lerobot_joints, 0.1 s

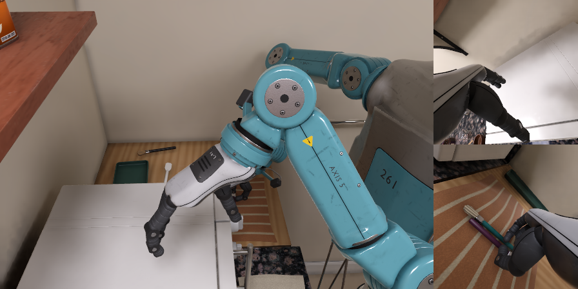R joints 13 79 -61 130 3 -64 99, 305 -374 918, -1 -4 -100, 93 -36 0, 3, tips 18 33 107, 19 57 108, 7 45 64. L joints 83 -10 -33 73 17 -114 39, 549 -4 1317, 0 0 -100, -100 0 0, 96, tips 15 12 123, 21 -106 124, 4 -106 125. Torso joints 439. Base. Camera 652 301 1704, -32 -73 -60, -92 40 0
{"right_j1.pos": 12.9, "right_j2.pos": 79.5, "right_j3.pos": -61.4, "right_j4.pos": 129.8, "right_j5.pos": 2.6, "right_j6.pos": -63.9, "right_j7.pos": 98.6, "right_grip.pos": 3, "right_thumb_x.pos": 17.8, "right_thumb_y.pos": 32.8, "right_thumb_z.pos": 106.7, "right_index_x.pos": 18.6, "right_index_y.pos": 56.9, "right_index_z.pos": 108.2, "right_middle_x.pos": 6.7, "right_middle_y.pos": 44.6, "right_middle_z.pos": 64.4, "left_j1.pos": 82.9, "left_j2.pos": -10.5, "left_j3.pos": -33.3, "left_j4.pos": 73.4, "left_j5.pos": 17.0, "left_j6.pos": -114.5, "left_j7.pos": 38.7, "left_grip.pos": 100, "left_thumb_x.pos": 15.1, "left_thumb_y.pos": 12.0, "left_thumb_z.pos": 123.1, "left_index_x.pos": 21.2, "left_index_y.pos": -105.6, "left_index_z.pos": 124.3, "left_middle_x.pos": 4.1, "left_middle_y.pos": -106.2, "left_middle_z.pos": 125.3, "t1.pos": 438.7, "forward.pos": 0.0, "left.pos": 0.0, "turn_left.pos": 0.0}

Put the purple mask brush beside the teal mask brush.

{"right_j1.pos": 12.9, "right_j2.pos": 79.5, "right_j3.pos": -61.4, "right_j4.pos": 129.8, "right_j5.pos": 2.6, "right_j6.pos": -63.9, "right_j7.pos": 98.6, "right_grip.pos": 12, "right_thumb_x.pos": 17.8, "right_thumb_y.pos": 25.8, "right_thumb_z.pos": 106.7, "right_index_x.pos": 17.6, "right_index_y.pos": 65.9, "right_index_z.pos": 108.2, "right_middle_x.pos": 6.7, "right_middle_y.pos": 43.6, "right_middle_z.pos": 69.4, "left_j1.pos": 82.9, "left_j2.pos": -10.5, "left_j3.pos": -33.3, "left_j4.pos": 73.5, "left_j5.pos": 17.0, "left_j6.pos": -114.5, "left_j7.pos": 38.7, "left_grip.pos": 100, "left_thumb_x.pos": 15.2, "left_thumb_y.pos": 11.9, "left_thumb_z.pos": 123.1, "left_index_x.pos": 21.2, "left_index_y.pos": -105.6, "left_index_z.pos": 124.3, "left_middle_x.pos": 4.1, "left_middle_y.pos": -106.2, "left_middle_z.pos": 125.3, "t1.pos": 438.7, "forward.pos": -0.1, "left.pos": 0.0, "turn_left.pos": 0.0}
